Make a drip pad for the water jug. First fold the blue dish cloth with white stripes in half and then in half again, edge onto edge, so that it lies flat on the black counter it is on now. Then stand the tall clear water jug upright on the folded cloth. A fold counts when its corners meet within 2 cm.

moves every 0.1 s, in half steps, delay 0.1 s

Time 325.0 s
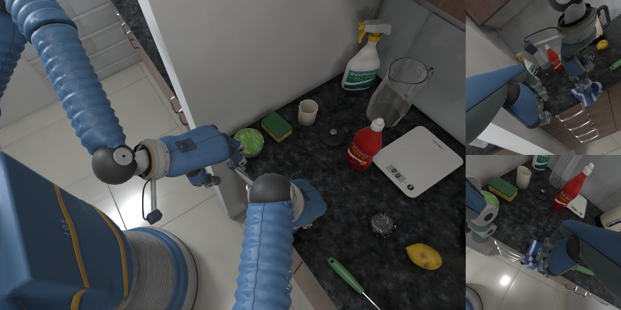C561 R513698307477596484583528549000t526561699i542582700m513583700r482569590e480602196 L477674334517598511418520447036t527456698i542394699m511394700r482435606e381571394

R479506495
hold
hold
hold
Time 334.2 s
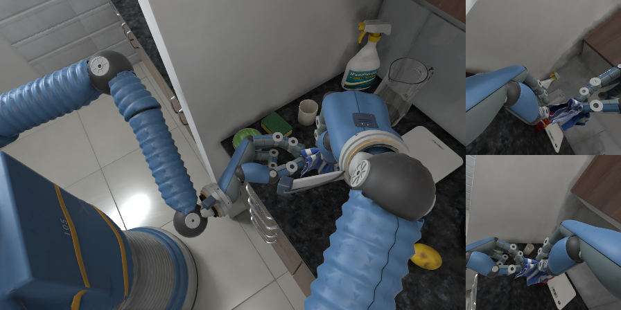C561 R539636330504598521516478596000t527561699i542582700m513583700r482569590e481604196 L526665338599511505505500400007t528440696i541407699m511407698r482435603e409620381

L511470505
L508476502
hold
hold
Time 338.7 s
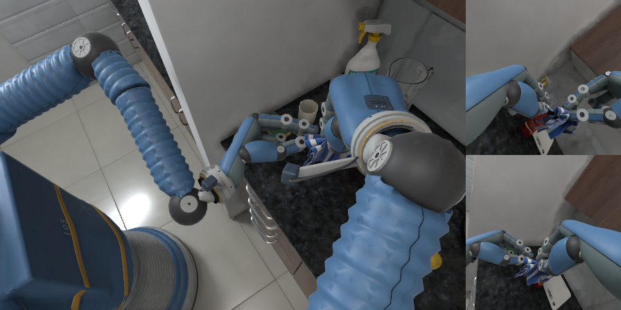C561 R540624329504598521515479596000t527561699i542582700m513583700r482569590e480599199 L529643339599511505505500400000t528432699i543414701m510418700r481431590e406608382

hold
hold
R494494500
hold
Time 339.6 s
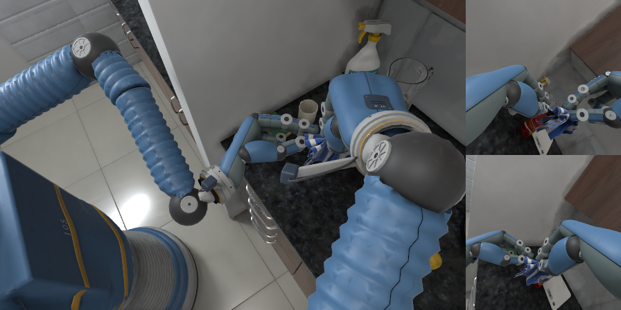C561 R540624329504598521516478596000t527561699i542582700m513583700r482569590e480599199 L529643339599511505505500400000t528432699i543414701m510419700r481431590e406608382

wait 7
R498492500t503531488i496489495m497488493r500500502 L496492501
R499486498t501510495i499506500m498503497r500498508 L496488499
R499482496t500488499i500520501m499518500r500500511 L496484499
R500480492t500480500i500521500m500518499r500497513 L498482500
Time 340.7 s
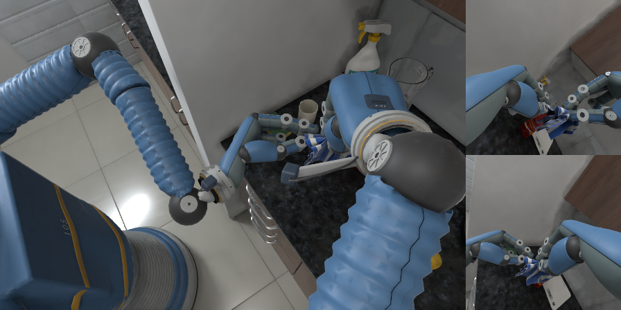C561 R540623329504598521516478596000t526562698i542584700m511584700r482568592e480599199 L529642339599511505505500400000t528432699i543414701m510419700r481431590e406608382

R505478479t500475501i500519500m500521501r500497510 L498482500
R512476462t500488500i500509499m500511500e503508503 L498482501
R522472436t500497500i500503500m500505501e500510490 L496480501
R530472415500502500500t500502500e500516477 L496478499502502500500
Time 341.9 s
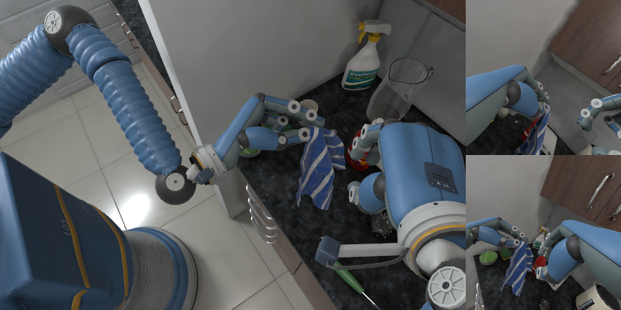C561 R548621305493593535539470587038t527543698i542606700m511607699r482564607e475607179 L530631338596527496489524403000t528432699i543414701m510419700r481431590e398592387

R504530451524534529500 L500474500536522528500
R504530451524532529500 L500474502537522526500
R502532451524532529500 L500478500537522526500
R502532451524532529500 L500478500537522526500e471464509
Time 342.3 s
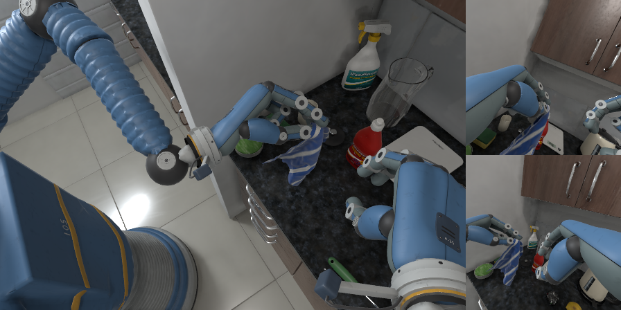C561 R549626298487586549560467573038t527543698i542606700m511607699r482564607e470614165 L530628337590543492473540412000t528432699i543414701m510419700r481431590e391583390

R500532452523534531500 L500478498537522526500e472466505
R499534454523534531500 L501476496539522526500e473466501
R496542458522534528500 L500478498539522526500
R491554461522532528500 L501476496537522526500
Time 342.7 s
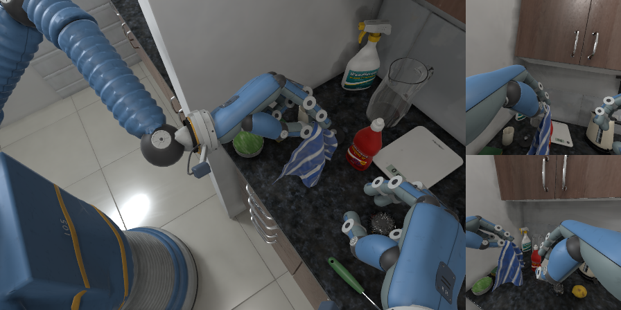C561 R549631291484576563577470556038t527543698i542606700m511607699r482564607e464621154 L530626337582557492457552426000t528432699i543414701m510419699r481431590e385576391

R488568466522532528500 L499478496537522526500
R485580471524532529500 L499478496537522526500
R483586477524532529500 L499478496537522526500
R480590481524532529500 L503478497537522526500
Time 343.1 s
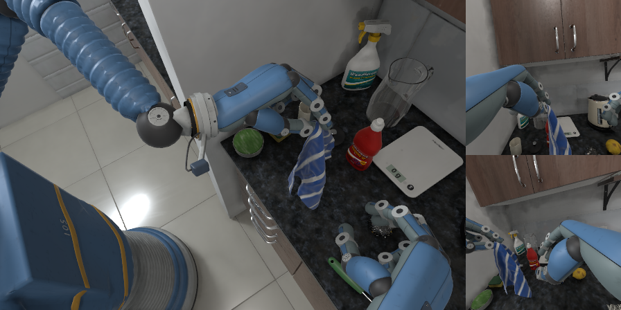C561 R549640286486565575590477537038t527543698i542606700m511607699r482564607e456628144 L531624336571570496440557444000t528432699i543414701m510419699r481431590e380569390

R478590482523532531500 L503478495537522526500
R478590482521532530500 L504476493537522524500
R477586484522532528500 L502478492535522523500e504488468
R479580484520530526500 L502480492534520521500e508494469
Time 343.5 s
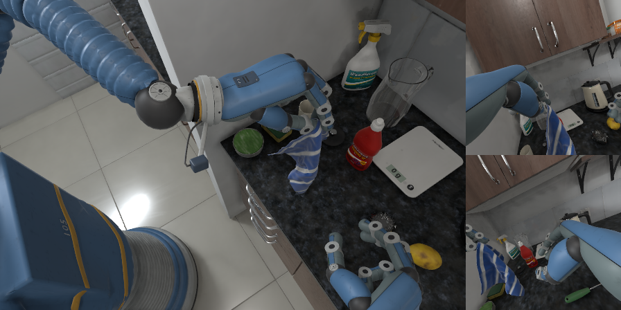C561 R547655283492552585598488517038t527543698i542606700m511607699r482564607e449635137 L531622336560580504426557464000t528432699i543414701m510419699r481431590e377563386

R482560491515522520500 L499484496525516517500
R486534497509512513500
L498492500
hold
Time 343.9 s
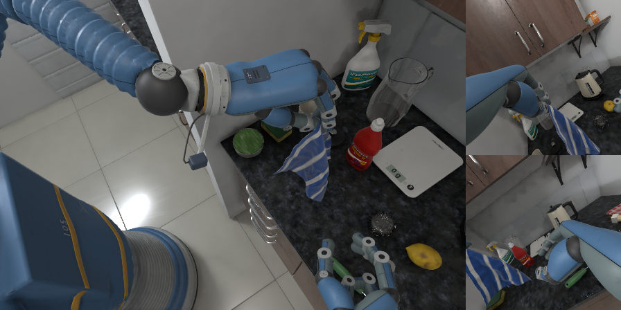C561 R545665281499543590600499502038t527543698i542606700m511607699r482564607e444639133 L531620335551585511417552480000t528432699i543414701m510419699r481431590e376561383

L498496501500500498500
hold
hold
hold
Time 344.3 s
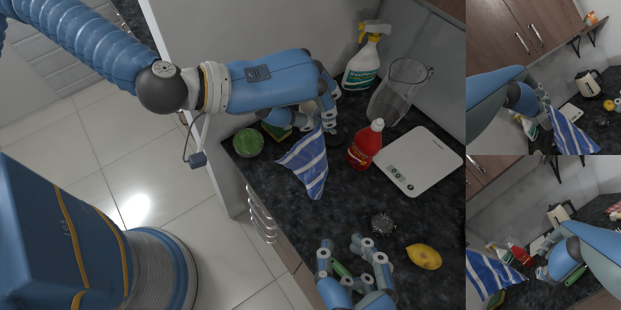C561 R545666281499543590600500501038t527543698i542606700m511607699r482564607e444639133 L531619335551585512417553481000t528432699i543414701m510419699r481431590e376561382

hold
hold
hold
hold
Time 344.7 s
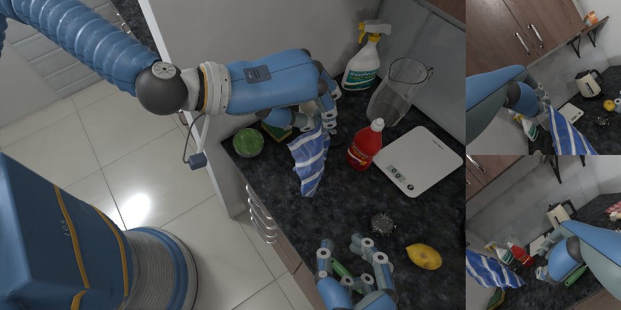C561 R545666281499543590600500502038t527543698i542606700m511607699r482564607e444639133 L531619335551585512417553481000t528432699i543414701m510419699r481431590e376561382

hold
hold
hold
hold
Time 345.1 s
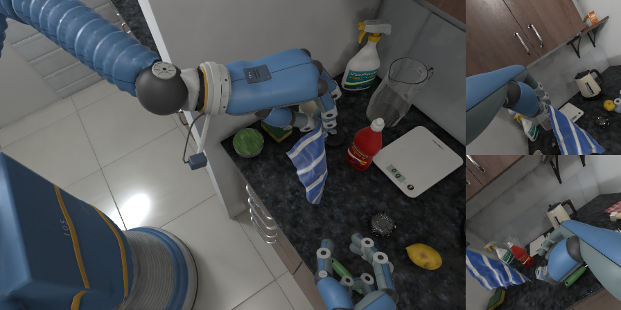C561 R545666281499543590600500502038t527543698i542606700m511607699r482564607e444639133 L531619335551585512417553481000t528432699i543414701m510419699r481431590e376561382

hold
hold
hold
hold
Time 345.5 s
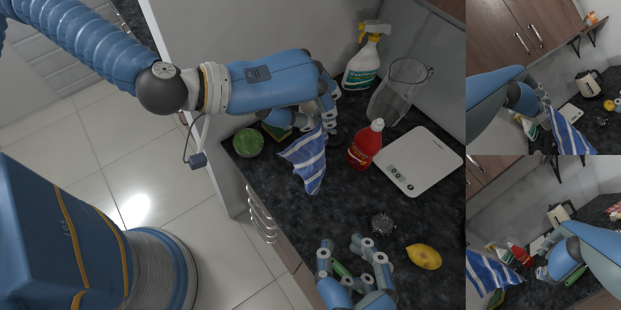C561 R545666281499543590600500502038t527543698i542606700m511607699r482564607e444639133 L531619335551585512417553481000t528432699i543414701m510419699r481431590e376561382

hold
hold
hold
hold
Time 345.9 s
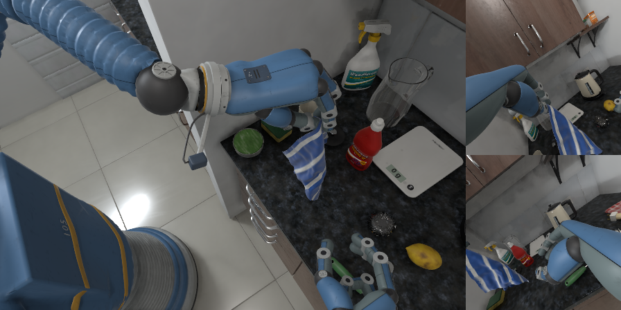C561 R545666281499543590600500502038t527543698i542606700m511607699r482564607e444639133 L531619335551585512417553481000t528432699i543414701m510419699r481431590e376561382

hold
hold
hold
hold
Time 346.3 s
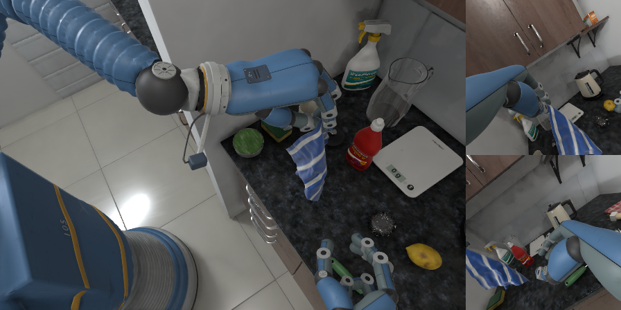C561 R545666281499543590600500502038t527543698i542606700m511607699r482564607e444639133 L531619335551585512417553481000t528432699i543414701m510419699r481431590e376561382

hold
hold
hold
hold
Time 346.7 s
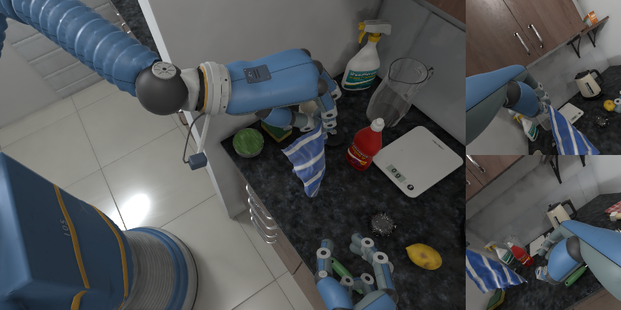C561 R545666281499543590600500502038t527543698i542606700m511607699r482564607e444639133 L531619335551585512417553481000t528432699i543414701m510419699r481431590e376561382

hold
hold
hold
hold
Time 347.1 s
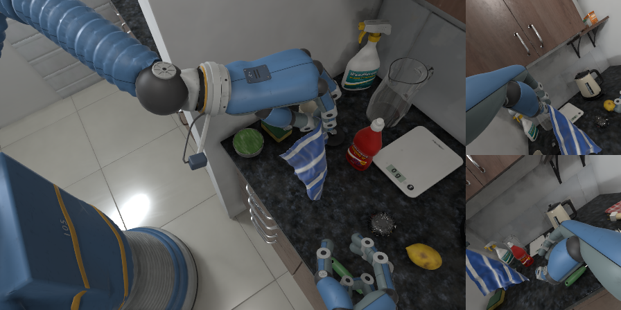C561 R545666281499543590600500502038t527543698i542606700m511607699r482564607e444639133 L531619335551585512417553481000t528432699i543414701m510419699r481431590e376561382

hold
hold
hold
hold
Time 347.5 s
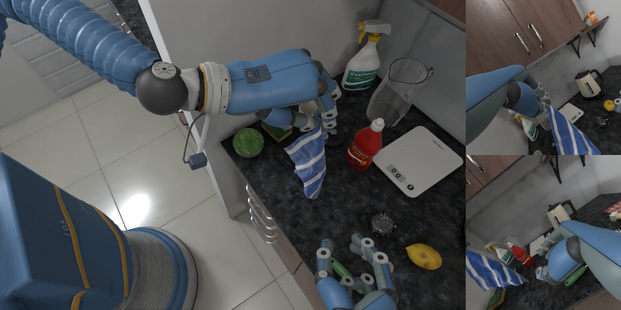C561 R545666281499543590600500502038t527543698i542606700m511607699r482564607e444639133 L531619335551585512417553481000t528432699i543414701m510419699r481431590e376561382

hold
hold
hold
hold
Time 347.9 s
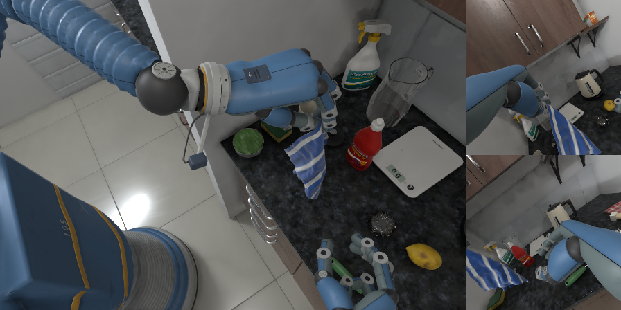C561 R545666281499543590600500502038t527543698i542606700m511607699r482564607e444639133 L531619335551585512417553481000t528432699i543414701m510419699r481431590e376561382

hold
hold
hold
hold
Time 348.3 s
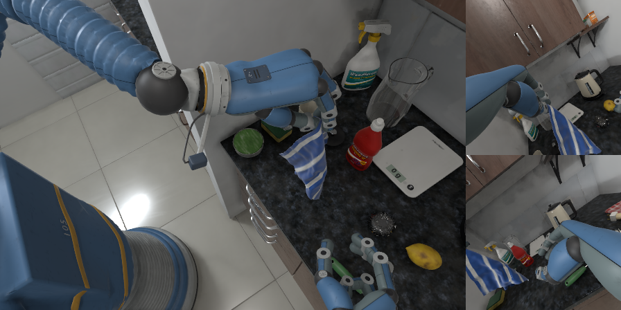C561 R545666281499543590600500502038t527543698i542606700m511607699r482564607e444639133 L531619335551585512417553481000t528432699i543414701m510419699r481431590e376561382

hold
hold
hold
hold
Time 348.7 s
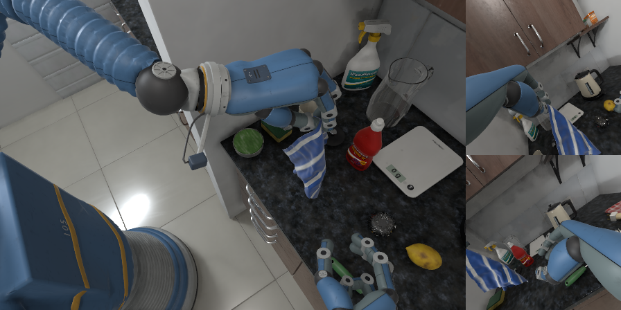C561 R545666281499543590600500502038t527543698i542606700m511607699r482564607e444639133 L531619335551585512417553481000t528432699i543414701m510419699r481431590e376561382

hold
hold
hold
hold
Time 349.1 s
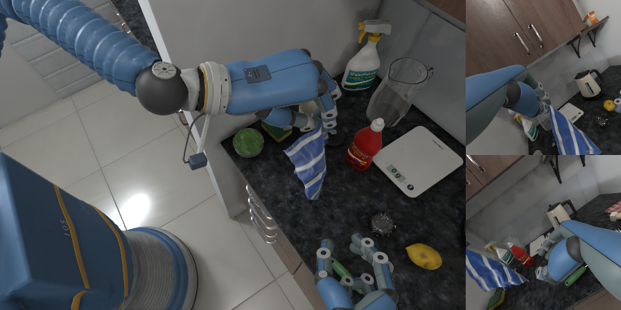C561 R545666281499543590600500502038t527543698i542606700m511607699r482564607e444639133 L531619335551585512417553481000t528432699i543414701m510419699r481431590e376561382

hold
hold
hold
hold
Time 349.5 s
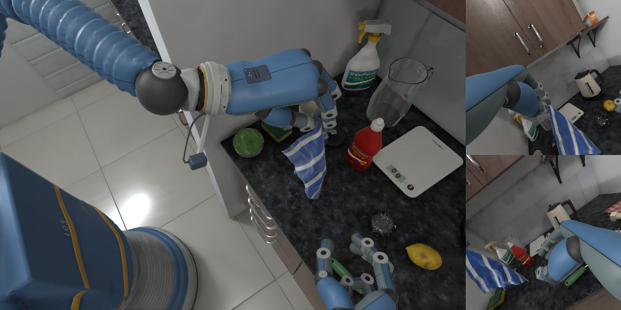C561 R545666281499543590600500502038t527543698i542606700m511607699r482564607e444639133 L531619335551585512417553481000t528432699i543414701m510419699r481431590e376561382

hold
hold
hold
hold
hold
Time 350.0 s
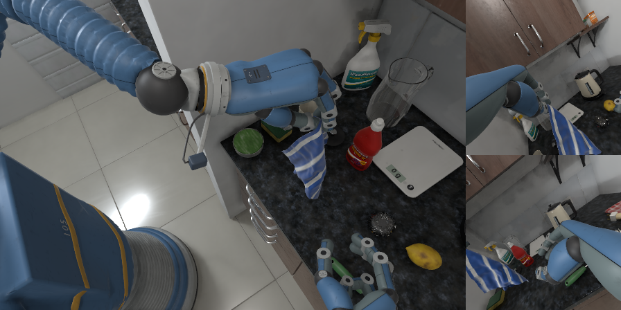C561 R545666281499543590600500502038t527543698i542606700m511607699r482564607e444639133 L531619335551585512417553481000t528432699i543414701m510419699r481431590e376561382

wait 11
L495496503489490495500
L494496507480480491500
L494494507470470486500
L494494509467468483500
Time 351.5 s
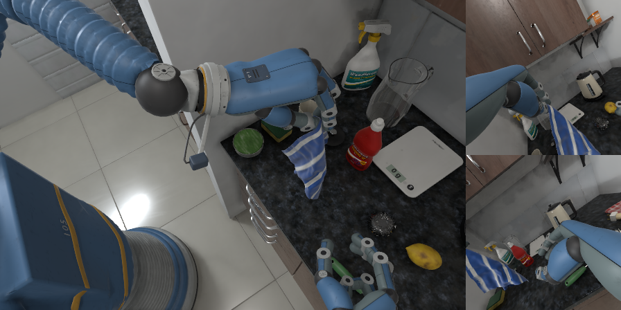C561 R545666281499543590600500502038t527543698i542606700m511607699r482564607e444639133 L531619335553584510419553475000t528432699i543414701m510419699r481431590e376561382

L496494507467466483500
L496496509467466485500
L496496509467466485500
L494496507467466485500
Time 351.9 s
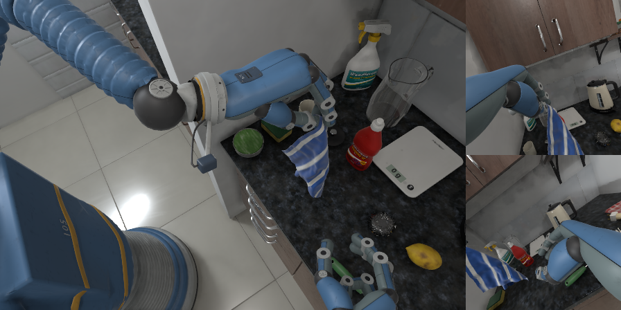C561 R545666281499543590600500502038t527543698i542606700m511607699r482564607e444639133 L531619336559581504431553452000t528432699i543414701m510419699r481431590e378561381

L494496507467466485500
L494496507467466485500
L494496507467466485500
L496498507467468485500
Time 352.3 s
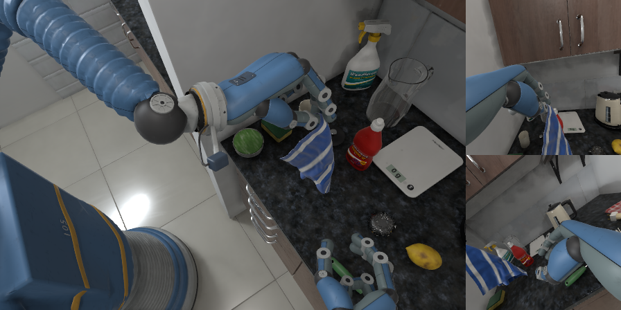C561 R545666281499543590600500502038t527543698i542606700m511607699r482564607e444639133 L531618337565576501446547430000t528432699i543414701m510419699r481431590e380563378

L495498505467468485500
L494498507467468485500
L495496505467466485500e536530472
L495496505467466485500
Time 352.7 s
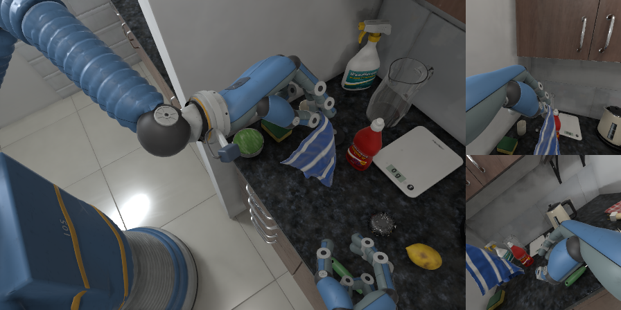C561 R545666281499543590600500502038t527543698i542606700m511607699r482564607e444639133 L531618338571570499463536414000t528432699i543414701m510420699r481431590e383565375

L495498503467466485500
L497498505468468486500
L495496503478478488500
hold
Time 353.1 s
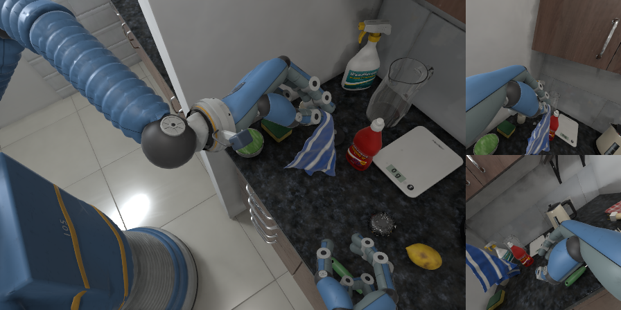C561 R545666281499543590600500501038t527543698i542606700m511607699r482564607e444639133 L531618338577564500483521404000t529432699i543413701m510420699r481431590e387568371

hold
L498498501498498500500
L498498501
hold
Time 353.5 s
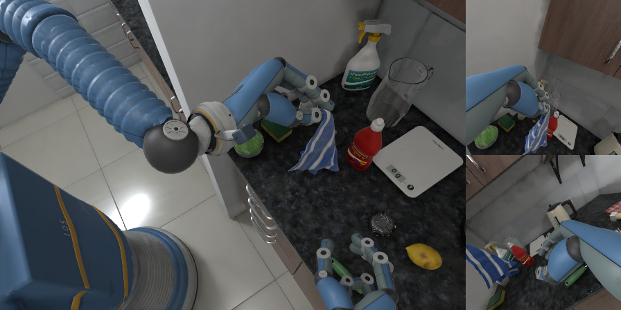C561 R545666281499543590600500502038t527543698i542606700m511607699r482564607e444639133 L531617339579561501489517402000t529432699i543413701m510420699r481431590e388568370

hold
hold
hold
L496496501
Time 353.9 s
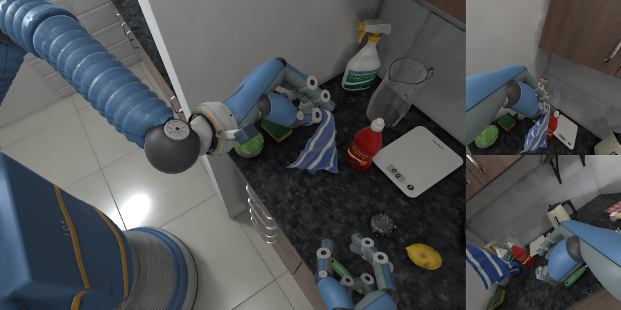C561 R545666281499543590600500502038t527543698i542606700m511607699r482564607e444639133 L531618339579562501489516402000t529432699i543413701m510420699r481431590e388569370

hold
hold
hold
hold
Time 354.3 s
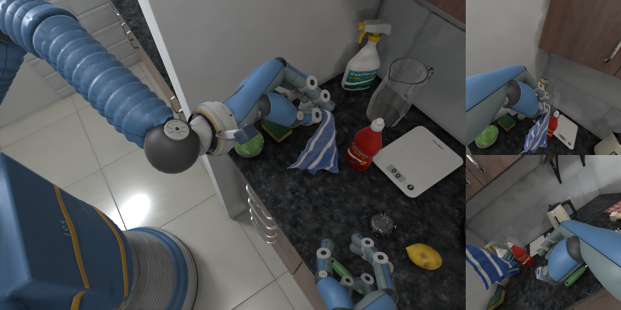C561 R545666281499543590600500502038t527543698i542606700m511607699r482564607e444639133 L531617339579562501489516402000t529432699i543413701m510420699r481431590e388569370

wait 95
Re509490506
hold
hold
hold
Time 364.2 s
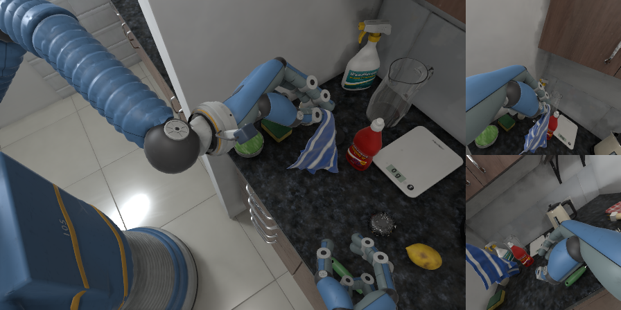C561 R545666281499543590600500502038t527543698i542606700m511607699r482564607e444639133 L531617339579562501489516402000t529432699i543413701m510420699r481431590e388568370

hold
Re509500506
Re509500506
Re509500506
Re509498506
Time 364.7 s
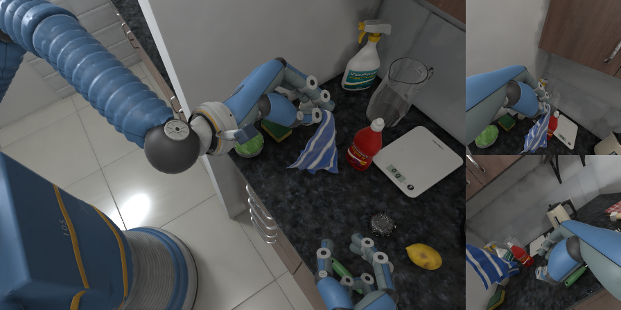C561 R545666281499543590600500502038t527543698i542606700m511607699r482564607e444639133 L531618339579562501489516402000t529432699i543413701m510420699r481431590e388568370

Re509496506
Re509496506
Re509496506
Re509498506
Re509498506
Re509498506
Re509496506
Re509496506
Re509496506
Re509498506
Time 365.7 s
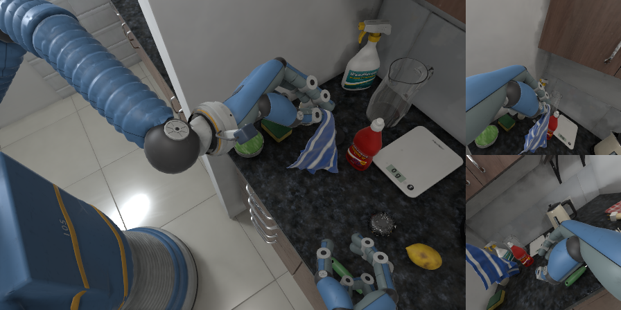C561 R545666281499543590600500502038t527543698i542606700m511607699r482564607e444639133 L531617339579562501489516402000t529432699i543413701m510420699r481431590e388568370

Re509498506
Re509498506
Re509496506
Re509496506
Re509496506
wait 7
R495496503
R493496504
R490494508502498500500
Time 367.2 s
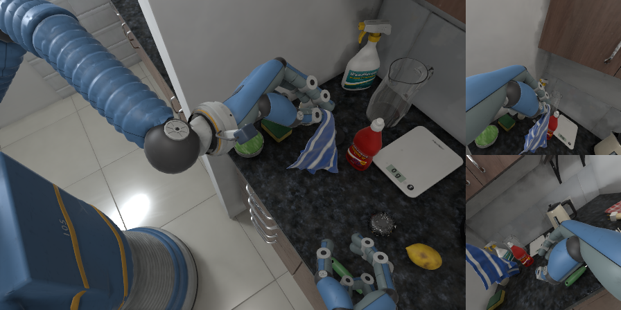C561 R545666281499543590600500502038t527543698i542606700m511607699r482564607e444639133 L531617339579562501489516402000t529432699i543413701m510420699r481431590e388568370

R485490511502496499500
R480486515504494499500
R477484519505492497500
R472480522507490498500
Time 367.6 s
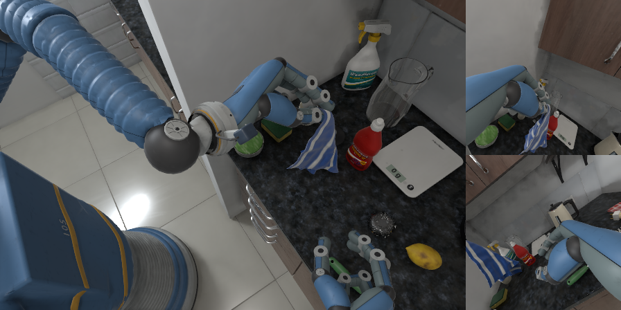C561 R543665282497542591600500504038t527543698i542606700m511607699r482564607e444639133 L531617339579562501489516402000t529432699i543413701m510420699r481431590e388568370

R469476525507490498500
R464472528509488496500
R464468530511488497500
R461464531514488495500
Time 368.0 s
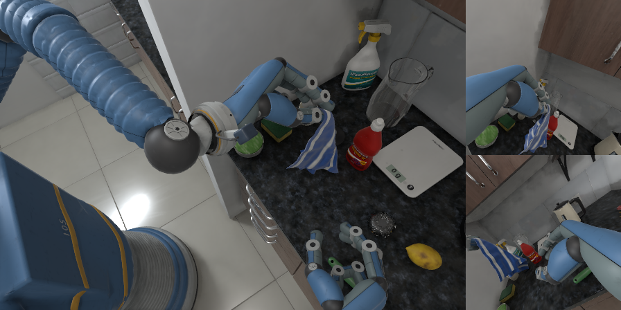C561 R538661286492538592600498510038t527543698i542606700m511607699r482564607e444638134 L531617339579562501489516402000t529432699i543413701m510420699r481431590e388568370

R461460531514488495500
R461456531516488494500
R462452530517490492500
R464450528517492492500
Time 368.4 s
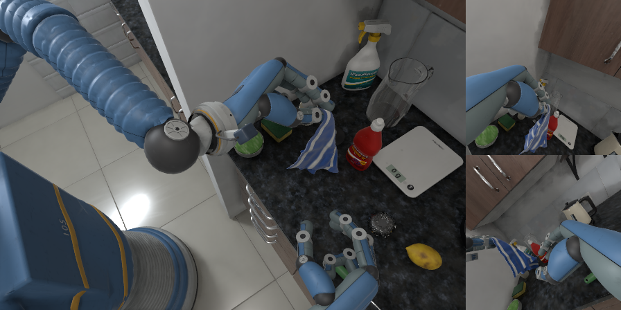C561 R533655291487531594599494516038t527543698i542606700m511607699r482564607e445638134 L531617339579562501489516402000t529432699i543413701m510420699r481431590e388568370

R468448527518494492500
R471444524518498492500
R478444521518500492500
R483444518518504492500
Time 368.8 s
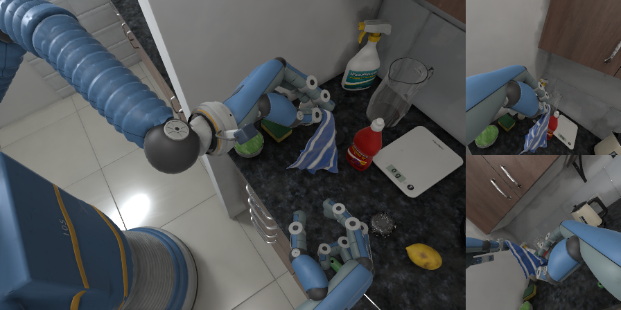C561 R529647294485523596598488518038t527543698i542606700m511607699r482564607e445638134 L531617339579562501489516402000t529432698i543413701m510420699r481431590e388568370

R488448516516506494500
R493454513516508494500
R498460508514512495500
R505468503511516497500
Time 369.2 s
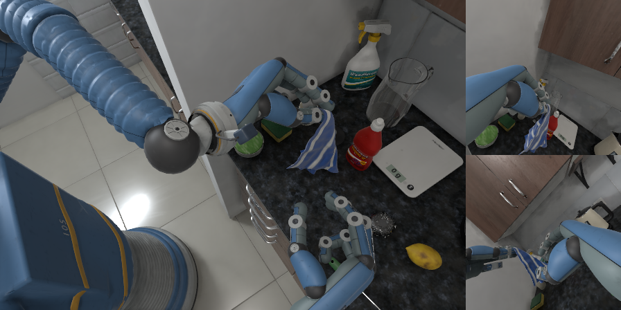C561 R529640295488514598597482514038t527543698i542606700m511607699r482564607e446638135 L531617339579562501489516402000t529432699i543413701m510420699r481431590e388568370

R512474501506518500500
R517484498502520500500
R518492494500520502500e509498504
R521504491497520503500e507500504
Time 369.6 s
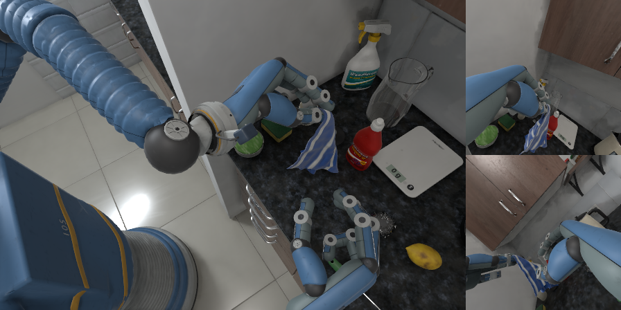C561 R532637296498510599598481504038t527543698i542606700m511607699r482564607e446637135 L531617339579562501489516402000t529432699i543413701m510420699r481431590e388568370

R521512489495518505500e507500504
R521520489492518506500e509498506
R519528490490516508500e511496507
R515536489487516509500e509496506
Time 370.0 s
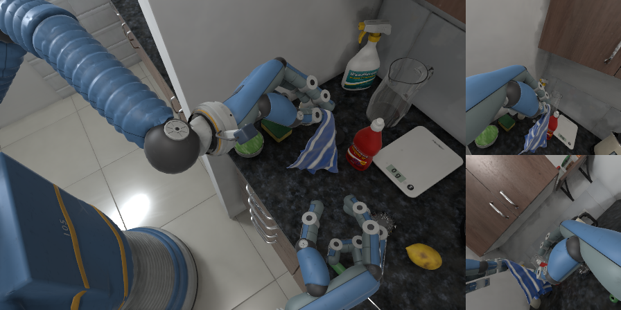C561 R537640294508513599599484494038t527543698i542606700m511607699r482564607e446637135 L531617339579562501489516402000t529432699i543413701m510420699r481431590e388568370

R513544491485514511500e509496506
R506546491483512510500e507496506
R504550493481510512500e509496506
R500550494481508512500e509496506
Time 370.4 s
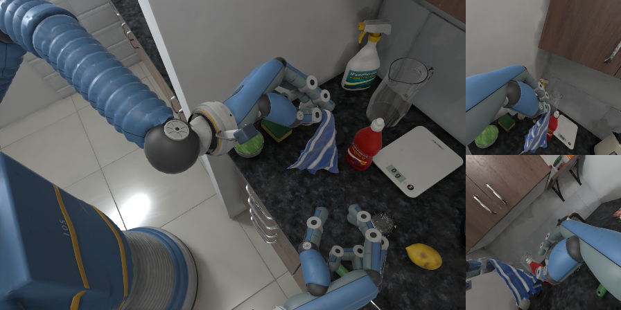C561 R540648292515521597599489487038t527543698i542606700m511607699r482564607e447637136 L531617339579562501489516402000t529432698i543413701m510420699r481431590e388568370

R496552493481506512500e507498506
R491550494481504512500
R489548495483504512500
R486542497483502510500
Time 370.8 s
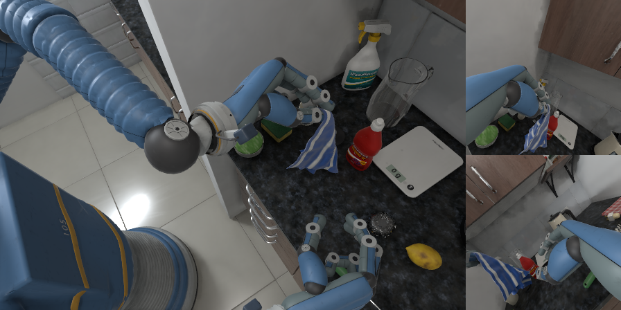C561 R540657291517532593599494484038t527543698i542606700m511607699r482564607e447637136 L531618339579562501489516402000t529432698i543413701m510420699r481431590e388568370

R484540498485500509500
R486534499486500507500
R486528499488500507500
R488522497490500506500
